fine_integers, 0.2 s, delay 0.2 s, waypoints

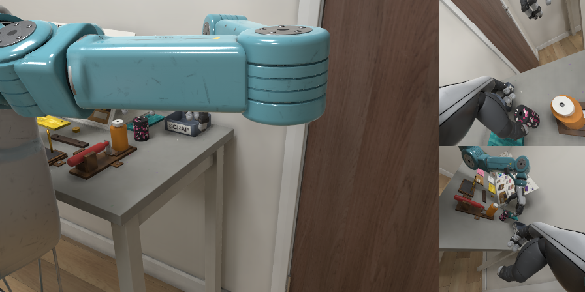R 427 -259 961, 0 1 -100, 63 78 1, 45, tips 15 17 124, 23 77 125, 6 77 125. L 548 7 889, 0 0 -100, -57 82 0, 59, tips 15 -10 124, 24 -84 126, 6 -84 125. Base. Camera -216 -665 1277, 78 43 -45, 49 -87 1
42727,-25945,96088,10471,29618,163,4482,1522,1688,12436,2348,7673,12546,616,7667,12547,54757,723,88929,9420,-29967,-56,5907,1463,-988,12440,2379,-8379,12571,606,-8410,12512,0,0,0

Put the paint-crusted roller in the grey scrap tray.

42604,-26730,96173,9555,29985,70,4483,1546,1670,12441,2345,7671,12494,614,7673,12543,54770,744,88960,9409,-29967,-55,5972,1475,-959,12438,2377,-8444,12569,603,-8476,12514,-27,67,1
